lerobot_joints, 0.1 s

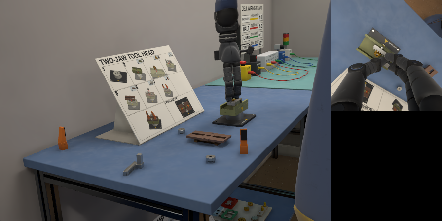R joints 120 36 -125 104 -71 20 6, 761 -248 964, -3 -3 -100, -85 53 1, 0, tips 0 -13 177, 15 4 175, -15 13 178. Torso joints 632. Camera -172 577 1233, 83 -50 -25, -53 -85 -7
{"j1.pos": 120.3, "j2.pos": 35.7, "j3.pos": -125.2, "j4.pos": 104.4, "j5.pos": -70.9, "j6.pos": 20.0, "j7.pos": 5.6, "grip.pos": 0, "thumb_x.pos": 0.0, "thumb_y.pos": -12.5, "thumb_z.pos": 176.7, "index_x.pos": 15.2, "index_y.pos": 3.8, "index_z.pos": 175.3, "middle_x.pos": -15.2, "middle_y.pos": 12.6, "middle_z.pos": 178.4, "t1.pos": 632.1}

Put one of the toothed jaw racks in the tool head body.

{"j1.pos": 120.3, "j2.pos": 35.7, "j3.pos": -125.2, "j4.pos": 104.4, "j5.pos": -70.9, "j6.pos": 20.0, "j7.pos": 5.6, "grip.pos": 0, "thumb_x.pos": 0.0, "thumb_y.pos": -4.1, "thumb_z.pos": 173.1, "index_x.pos": 15.2, "index_y.pos": 3.6, "index_z.pos": 175.3, "middle_x.pos": -15.2, "middle_y.pos": 1.1, "middle_z.pos": 173.6, "t1.pos": 632.2}
